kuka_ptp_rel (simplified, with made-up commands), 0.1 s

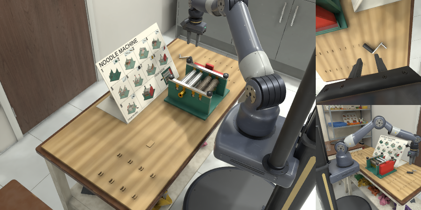R joints 43 64 46 0 71 -131, 516 -419 884, 0 1 -100, 100 -3 0, 38. Torso joints 505. Base. Camera -15 927 1791, 35 -64 -69, -87 -49 1

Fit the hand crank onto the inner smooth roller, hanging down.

PTP_REL {A1 -0.03, A2 1.39, A3 -0.32, A4 0.01, A5 -0.88, A6 -7.42}
